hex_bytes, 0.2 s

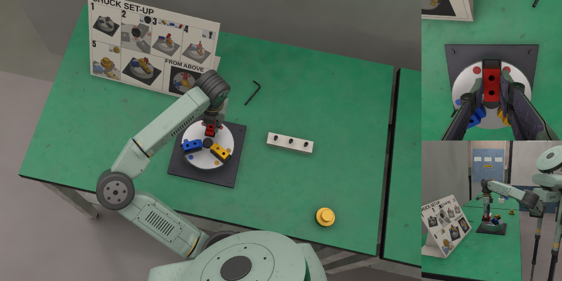R 20 1295 531, 0 100 0, 97 0 -22, 23. Base. Camera 2256, 1 94 34, 100 -1 0

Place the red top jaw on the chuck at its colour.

8027FC83B800800800FF8800800800
